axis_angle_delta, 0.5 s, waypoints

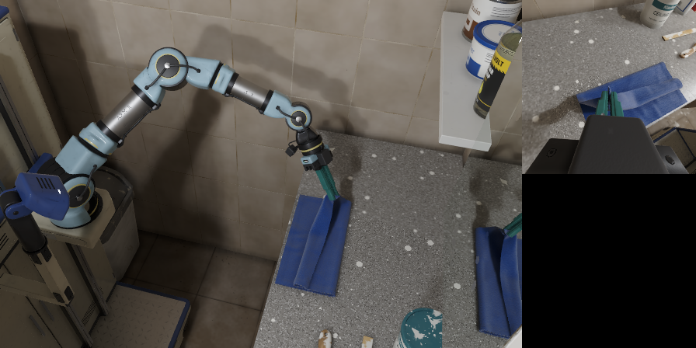R 381 -809 1015, -35 -53 -77, -87 48 7, 4. Camera -525 -834 2045, 66 17 -73, 26 -97 1

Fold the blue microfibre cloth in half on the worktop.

position: 1.2 4.1 -3.2; rotation: -0.55 0.25 -0.80 16.2; gripper: 0.0
